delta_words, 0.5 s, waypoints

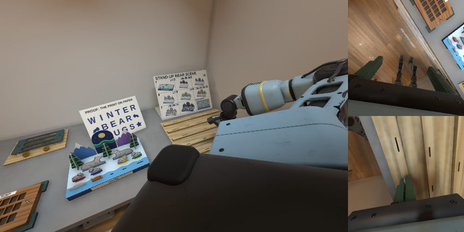R 247 488 505, -1 100 0, -41 0 91, 2. L -429 211 -13, 0 100 0, 45 0 89, 110. Base. Head -63 34. Camera 542, 0 56 83, 100 0 0

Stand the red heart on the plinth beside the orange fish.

R left 74 up 41 near 26 tipaway 0 close 2 L right 0 B500500500
